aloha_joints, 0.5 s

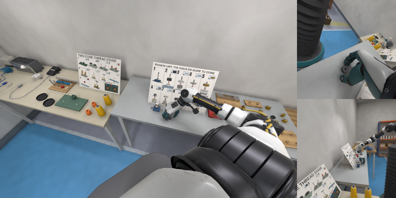R joints -16 59 103 92 -66 -71, 312 -383 17, 0 0 -100, 31 95 0, 42, tips 15 18 124, 24 75 125, 6 76 125, -10 40 66, -21 39 60. Torso joints 440. Base. Head -32 50. Camera 56 -47 688, 54 -34 -77, -53 -85 0
[-0.273, 1.036, 1.798, 1.606, -1.144, -1.237, 0.44, 0.015, 0.018, 0.124, 0.024, 0.075, 0.125, 0.006, 0.076, 0.125, -0.010, 0.040, 0.066, -0.021, 0.039, 0.060, 0.440, 0.000, 0.000, 0.000, -0.560, 0.873]

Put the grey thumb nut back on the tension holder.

[-0.274, 1.037, 1.799, 1.606, -1.144, -1.236, 0.26, 0.015, 0.027, 0.124, 0.024, 0.065, 0.126, 0.006, 0.067, 0.125, -0.010, 0.040, 0.067, -0.021, 0.039, 0.060, 0.440, 0.000, 0.000, 0.000, -0.559, 0.873]
